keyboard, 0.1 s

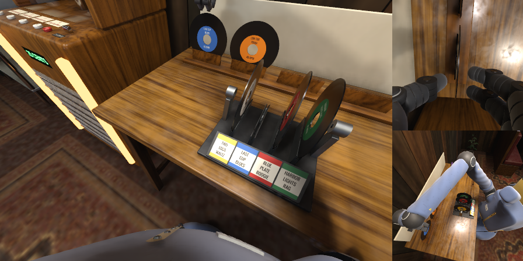R 44 111 677, 0 100 0, -52 0 -85, 29, tips 0 -27 176, 15 24 178, -15 24 178. Base. Head 8 50. Camera 1117, 0 77 64, 100 0 0

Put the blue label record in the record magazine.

> f8 w1 x5 thumb 0 0 -1 index 0 -2 -2 middle 0 -2 -2
